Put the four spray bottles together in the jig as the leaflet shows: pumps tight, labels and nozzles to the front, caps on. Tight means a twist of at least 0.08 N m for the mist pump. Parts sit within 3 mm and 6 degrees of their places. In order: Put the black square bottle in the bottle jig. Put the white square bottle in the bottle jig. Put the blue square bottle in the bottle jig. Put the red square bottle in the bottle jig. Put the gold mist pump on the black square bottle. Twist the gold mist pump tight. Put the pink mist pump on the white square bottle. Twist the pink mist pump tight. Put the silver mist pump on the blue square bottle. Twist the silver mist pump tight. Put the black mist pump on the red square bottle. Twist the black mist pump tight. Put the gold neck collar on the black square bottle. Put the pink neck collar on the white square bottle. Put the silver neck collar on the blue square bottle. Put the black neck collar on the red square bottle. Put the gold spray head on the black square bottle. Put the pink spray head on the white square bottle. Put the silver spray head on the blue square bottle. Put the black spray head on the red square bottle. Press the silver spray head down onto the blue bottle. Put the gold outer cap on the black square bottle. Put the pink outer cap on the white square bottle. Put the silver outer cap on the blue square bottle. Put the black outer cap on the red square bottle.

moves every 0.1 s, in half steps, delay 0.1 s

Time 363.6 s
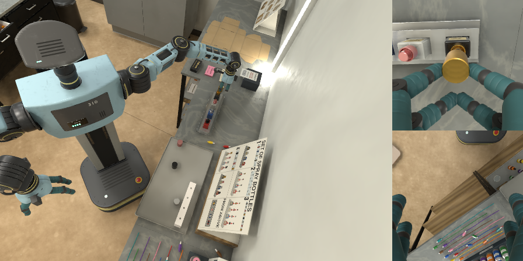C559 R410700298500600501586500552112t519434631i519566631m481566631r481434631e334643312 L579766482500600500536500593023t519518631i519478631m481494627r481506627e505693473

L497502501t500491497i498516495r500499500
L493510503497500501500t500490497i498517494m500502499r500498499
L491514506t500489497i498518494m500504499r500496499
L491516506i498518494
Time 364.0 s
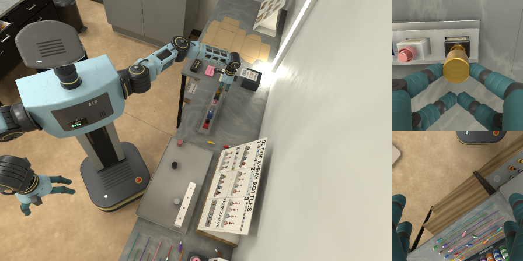C559 R410700298500600501586500552112t519434631i519566631m481566631r481434631e334643312 L579767483500600500536500593024t519518631i519479631m481492627r481507627e505693472

L493516503i498518494m500503499r500497499
L496516502i498518494
L497516501t500490497i498517494m500502499r500498499
L497518501i498517494m500501499r500499499
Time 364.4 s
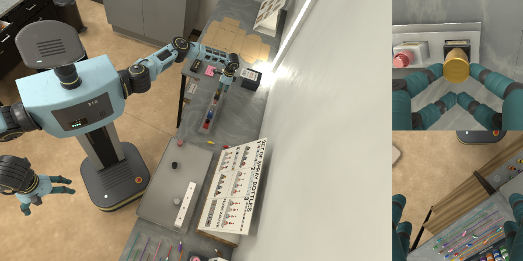C559 R410700298500600501586500552112t519434631i519566631m481566631r481434631e334643312 L578770483500600499536501593023t519518631i519479631m481493628r481506627e505694472

L498518499i498516495
L498520499i498516495
L498520499i498516495r500499500
L497520501i498516495
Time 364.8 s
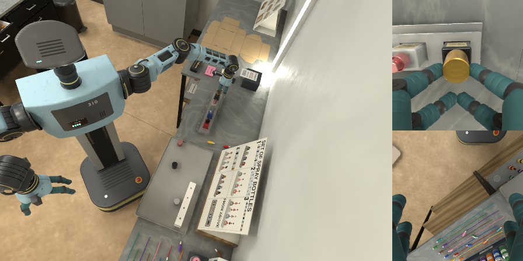C559 R410700298500600501586500552112t519434631i519566631m481566631r481434631e334643312 L578774483500600499536501593024t519518631i519478631m481493627r481507627e506695472

L497516501i498516495
L499516502t500489496i498519493m500504498r500496498
Lt500487495i498521492m500507497r500493496
Lt500485495i498524491m500509496r500491496
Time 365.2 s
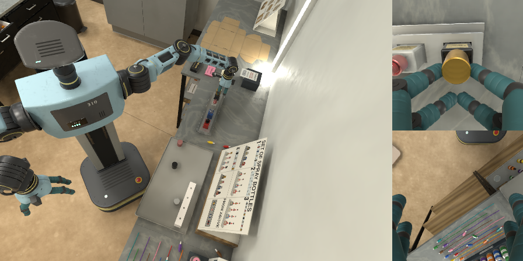C559 R409700298500600501586500552112t519434631i519566631m481566631r481434631e334643312 L578776483500600499536501593022t519518631i519479631m481493627r481507627e507696471

Lt500483494i498527489m500512494r500488494
L496506502t500480492i498531486m500515492r500485492
Li498532485m500516491r500484491
Li498531485r500485491
Li498530486m500515492
L496502502i498530486m500514492
L496498502i498530486r500486492
L496492502i498530486
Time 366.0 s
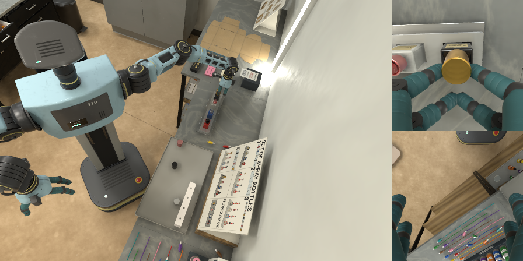C559 R409700298500600501586500552112t519434631i519566631m481566631r481434631e334643312 L578776483499600499536501593021t519517631i519480631m481494627r481505627e507696470

L496490502t500481492i498530486
L496490502i498530486
Lt500486495i498522491m500507496r500493496
Lt500491498i498515495m500499500r500501500
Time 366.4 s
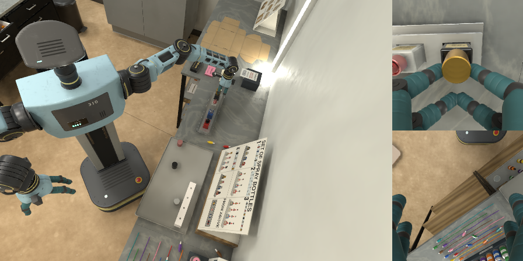C559 R410700299500600500586500552112t519434631i519566631m481566631r481434631e334643312 L578775483499600499536501593021t519517631i519480631m481494627r481505627e507695471

Li498515495
Li498515495m500501500r500499500
Li498515495
L498500499i498514495m500501500r500499500
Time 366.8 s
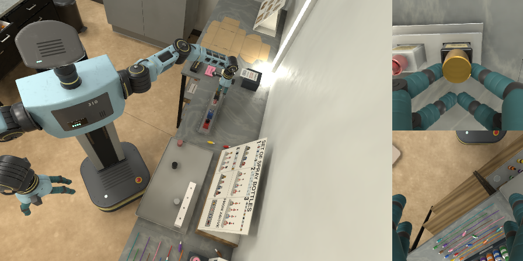C559 R410700298500600501586500552112t519434631i519566631m481566631r481434631e334643312 L578775483500600499536501593022t519518632i519480631m481493627r481507627e506695471

L498504499t500491497i498514496
L498506499i497514496m500500499
Li497513496m500499500r500501500
Lt500492497i497514495
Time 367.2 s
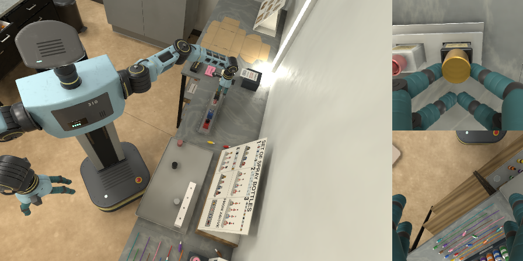C559 R410700298500600501586500552112t519434631i519566631m481566631r481434631e334643312 L578776483500600499536501593022t519518631i519479631m481492627r481507628e507696471

Li497514496
Lt500490497i497517494m500503499r500497499
Lt500487495i497520492m500507497r500493496
Lt500489496i498517494r500494497
L497498501t500497499i499506499m500501500r500499500
Lt500502500i500499500m500497501r500503501
Lt500504500i500497500m500495501r500505501
L497496501t500505500i500495500m500494501r500506501
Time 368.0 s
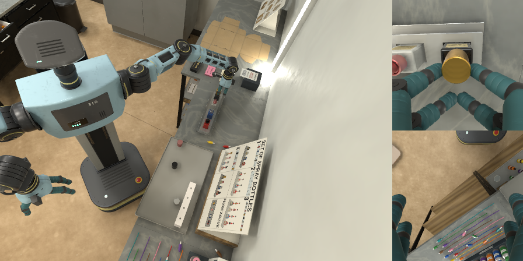C559 R410700298500600501586500552112t519434631i519566631m481566631r481434631e334643312 L578776483499600499536501593025t519520631i519478631m481492628r481508628e507696471

L493484500t500507500i500492500m500488502r500513502
L489472498501500498500t500504500i500495500m500488503r500513503
L491462499i500500499m500489502r500511502e483490515
L494462498i500502500r500507502
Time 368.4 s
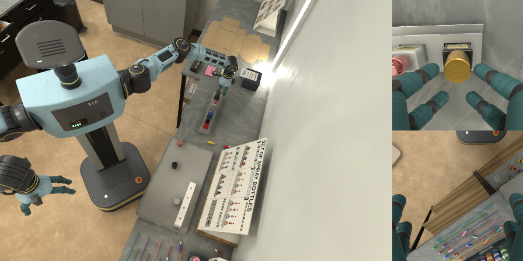C559 R410700298500600501586500552112t519434631i519566631m481566631r481434631e334643312 L577773483500600499536501593038t519526631i519472631m481480630r481520630e506695472

L496472499m500496501r500504501
hold
Li500501500
Lm500499500r500501500
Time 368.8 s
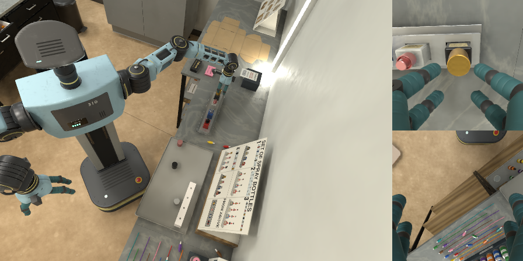C559 R410700298500600501586500552112t519434631i519566631m481566631r481434631e334643312 L577769483500600500536500593036t519526631i519474631m481475631r481525631e504693474

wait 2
Lt500495500i500505500m500505500r500495500
hold
Lt500495500i500505500m500505500r500495500
Lt500495500i500505500m500505500r500495500
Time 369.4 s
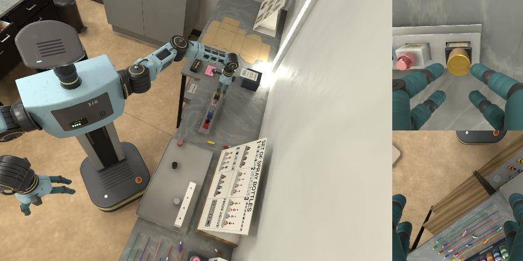C559 R410700298500600501586500552112t519434631i519566631m481566631r481434631e334643312 L577769483500600499536501593027t519521631i519478631m481478631r481521631e504693474

Lt500495500i500505500m500505500r500495500
Lt500495500i500505500m500505500r500495500
Lt500495500i500505500m500505500r500495500
Lt500495500i500505500m500505500r500495500
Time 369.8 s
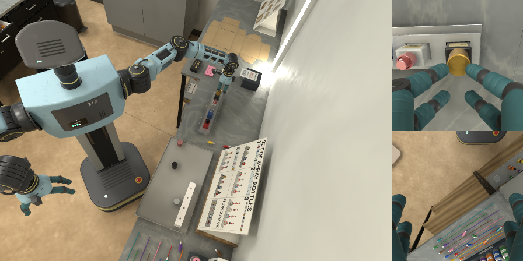C559 R410700298500600501586500552112t519434631i519566631m481566631r481434631e334643312 L577769483500600499536501593016t519516631i519483631m481484631r481516631e504693474

Lt500495500i500505500m500505500r500495500
Lt500495500i500505500m500505500r500495500
Lt500495500i500505500m500505500r500495500
Lt500495500i500505500m500505500r500495500
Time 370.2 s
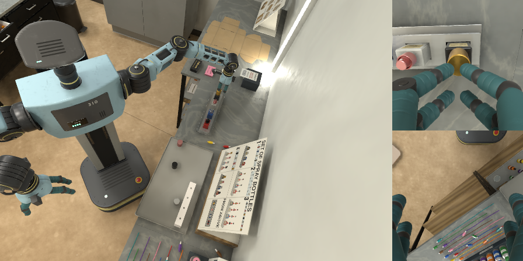C559 R410700298500600501586500552112t519434631i519566631m481566631r481434631e334643312 L577769483500600499536501593004t519509631i519489631m481489631r481510631e504693474

Lt500496500i500505500m500505500r500495500
Lt500499499i500502499m500502499r500498499
Lt500492497i500512495m500511495r500488495
Lt500483491i500524486m500524486r500476486
L497500501t500481489i500527483m500527483r500473483
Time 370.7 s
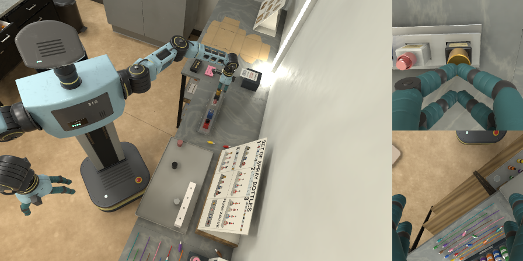C559 R410700298500600501586500552112t519434631i519566631m481566631r481434631e334643312 L577769483500600499536501593000t519505631i519493631m481494631r481505631e504693474

Lt500489494i500517491m500517491r500483491
L500502500t500497498i500507496m500506496r500493496
L500504500t500500499i500503498m500502498r500497498
L498508499r500498498
L497510501
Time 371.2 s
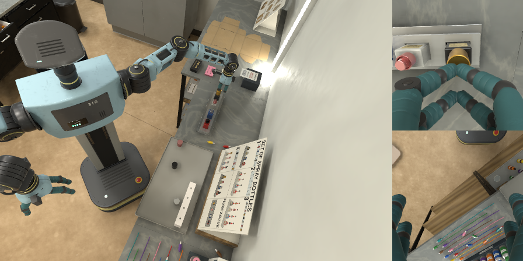C559 R410700298500600501586500552112t519434631i519566631m481566631r481434631e334643312 L577770483500600499536501593000t519505630i519493631m481493630r481506631e504693473

L497512501m500503499
L497514501i500503499
Lt500489495i500516492m500516492r500484491
L499516502t500480489i500528482m500529481r500471481
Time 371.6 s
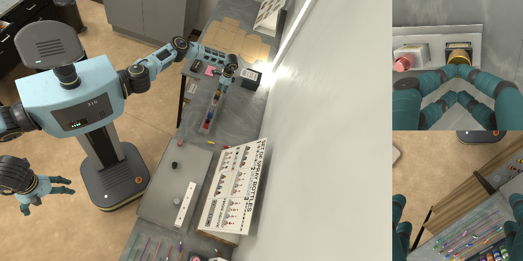C559 R409700298500600501586500552112t519434631i519566631m481566631r481434631e334643312 L577771483500600499536501593000t519506630i519493630m481493630r481506630e504694473

L501512503t500476485i500534475m500534474r500466474
L501504503t500477486m500533475r500467475
L499496504501500498500
L499488504r500467475
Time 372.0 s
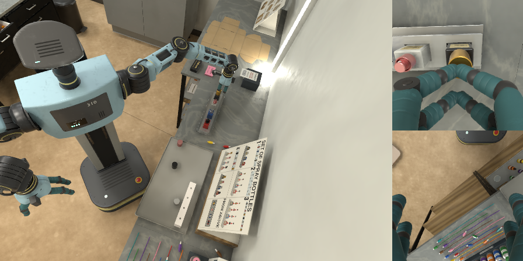C559 R409700298500600501586499552112t519434631i519566631m481566631r481434631e334643312 L577771483500600500536501593000t519504629i519495629m481495630r481504629e505694473

L498484503m500533475
Lt500477486i500534476m500534475
L496490499500500500500
hold
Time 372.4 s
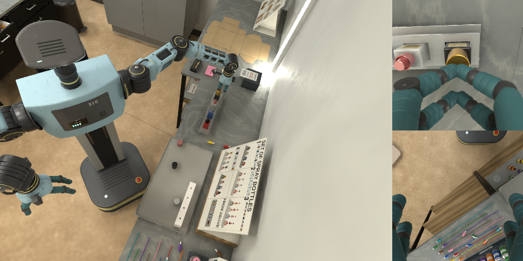C559 R410700299500600500586500552112t519434631i519566631m481566631r481434631e334643312 L577769483500600500536500593000t519504629i519494629m481495630r481504629e504693474

Li500534475
Lr500466475
L498498499t500479487i500533476m500532476r500468476
L493490493t500493495i500518488m500517488r500483488
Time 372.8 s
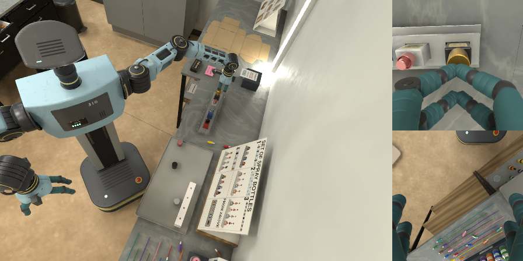C559 R410700298500600501586500552112t519434631i519566631m481566631r481434631e334643312 L577769483500600500536500593000t519503629i519494630m481495630r481505630e504693474

L487482484t500522502i500485501m500484501r500516501
L470476459t500540503i500460502m500459502r500542502e467490521
L451478432500502500500i500457502m500457502r500543502e455486528
L432484403t500526499m500469500e444482530
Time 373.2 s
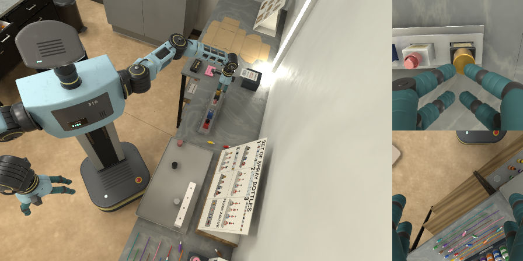C559 R410700298500600501586500552112t519434631i519566631m481566631r481434631e334643312 L575767480500600500536500593024t519523632i519483631m481482631r481518631e501691475

L418492381500504500500t500511498r500514498e446484527
L409498368i500495499m500496499r500504499e451484523
L406506364497504501500t500501500i500499500e464488515
L405510361e477492509
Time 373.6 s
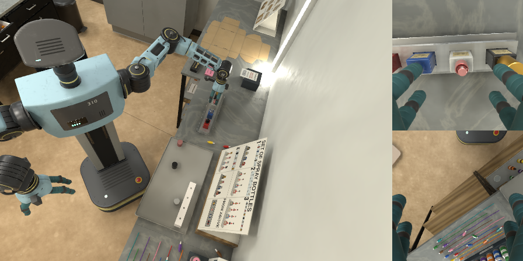C559 R410700298500600500586500552112t519434631i519566631m481566631r481434631e334642312 L563765462501600501538498593079t519548631i519452631m481452631r481548631e492688480

L405514361496504502500t500499500e488496504
L404520362e507500497
L404522362498504503500i500501500m500501500r500499500e521506490
L407526362t500499500
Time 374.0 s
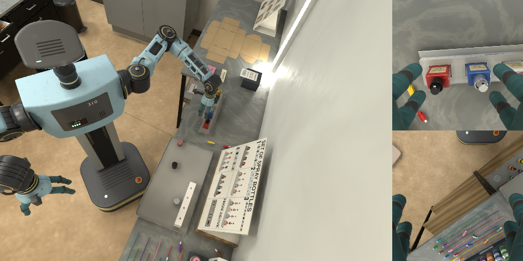C559 R410700298500600500586500552112t519434631i519566631m481566631r481434631e334643312 L548768439501600501539498592078t519547631i519452631m481453631r481548631e489687481

L407530362497504501500
L407536365497504501500e577510460
L411540370e587520447
L420546385
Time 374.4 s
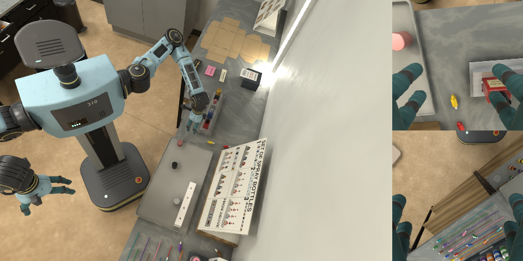C559 R410700298500600500586500552112t519434631i519566631m481566631r481434631e334643312 L533773416501600501541498591077t519546631i519453631m481453631r481547631e498688477

L435548407497502501500
L456546440
L475540469
L489526491
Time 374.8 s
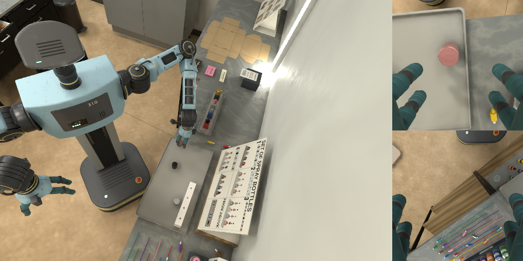C559 R410700298500600501586500552112t519434631i519566631m481566631r481434631e334643312 L522781399501600501542499591077t519546631i519453631m481453631r481547631e513691466

L496512499499502502500
L497504501
hold
hold
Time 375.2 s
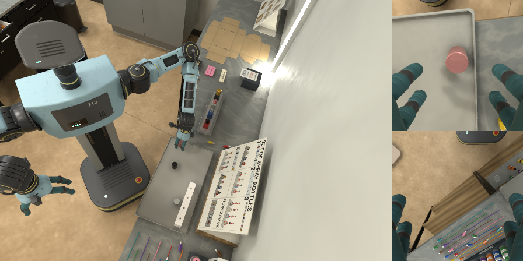C559 R410700298500600501586500552112t519434631i519566631m481566631r481434631e334643312 L521784398500600500543500590077t519546631i519453631m481453631r481547631e515691464

hold
hold
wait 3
L499514502t500488500i500512500m500512500r500488500
L499528502e518496480
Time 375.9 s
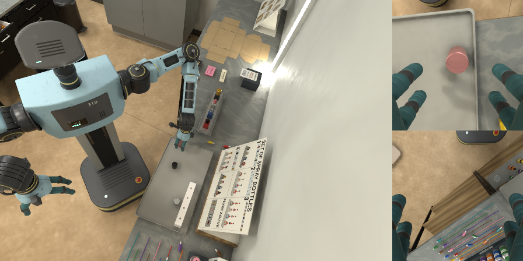C559 R410700298500600501586500552112t519434631i519566631m481566631r481434631e334643312 L521784398500600500543500590077t519546631i519453631m481453631r481547631e516691464

L497534501t500488500i500512500m500512500r500488500e524492475
L496530502t500488500i500512500m500512500r500488500e520494477
L496520502t500488500i500512500m500512500r500488500e513498484
Lt500488500i500512500m500512500r500488500e508496491
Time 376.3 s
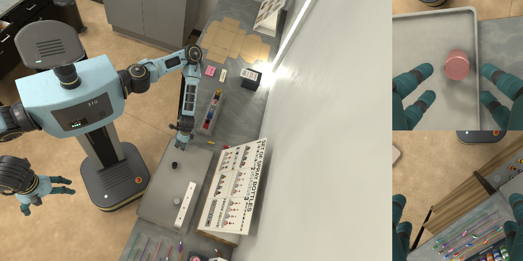C559 R410700298500600501586500552112t519434631i519566631m481566631r481434631e334643312 L521789398500600500543500590049t519531631i519467631m481467631r481533631e519690460

Lt500487500i500513500m500513500r500488500
Lt500494500i500512500m500512500r500488500
Lt500499500i500501500m500506500r500495500
Lt500497499i500503499r500498500
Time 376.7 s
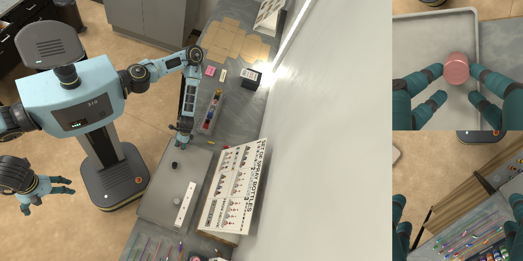C559 R410700298500600501586500552112t519434631i519566631m481566631r481434631e334643312 L520790398500600500543500590025t519519632i519478632m481481631r481519631e520690459

Lt500486495i500518493m500514494r500487494
L499498502t500478490i500532485m500527486r500474486
L499488502t500475488i500537480m500530482r500471483
L501476503t500478490i500536482m500518489r500482489
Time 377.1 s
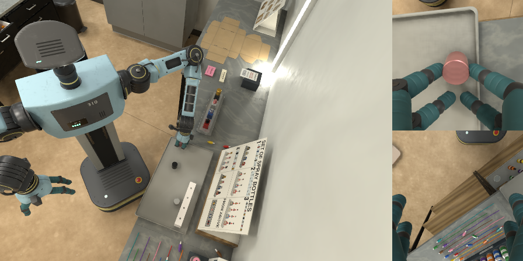C559 R410700298500600501586500552112t519434631i519566631m481566631r481434631e334643312 L520790398500600500543500590023t519517631i519478632m481495627r481507627e520690459

L508456513t500480491i500534483m500516490r500484491
L520438528i500533484m500515491
L541428554t500481492r500485492
L560424580
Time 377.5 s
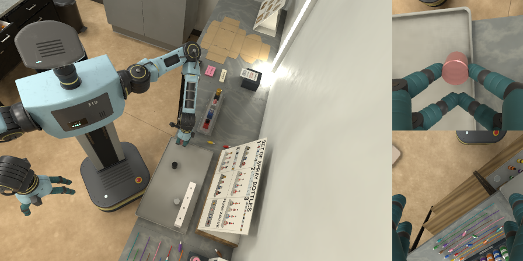C559 R410700298500600501586500552112t519434631i519566631m481566631r481434631e334643312 L522784400500600500543500590022t519517630i519478632m481495627r481506626e515688464

L574430599e410480568
L583438607i500532485m500514492r500486492
L587448612t500482492
L590454614e449488526
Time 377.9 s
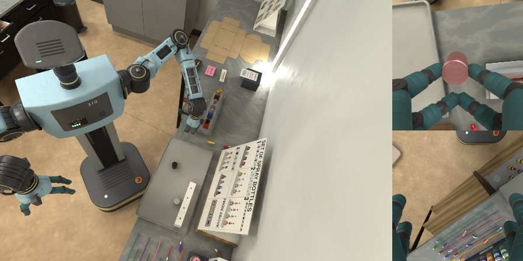C559 R409700298500600501586500552112t519434631i519566631m481566631r481434631e334643312 L533772414500600500543500590022t519517630i519478632m481495627r481506626e501684475

L591458617t500482493r500486493e461496520
L592462618e476500511
L591468620e489502505
L591474620e503506499
